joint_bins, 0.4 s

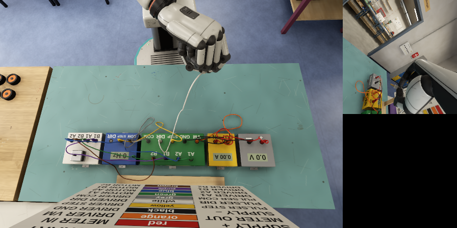R joints 5 8 98 -98 -54 84, 720 113 328, 51 14 -85, 40 84 37, 0, tips 25 54 154, 26 78 157, 9 64 89, -14 61 80, -31 60 72. Torso joints 495. Base. Camera 984 15 774, -32 -2 -95, 8 100 -5

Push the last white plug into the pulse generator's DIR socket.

152 121 127 147 101 78 0 128 128 128 128 128 128 128 128 128 128 128 128 128 128 128 128 128 128 128
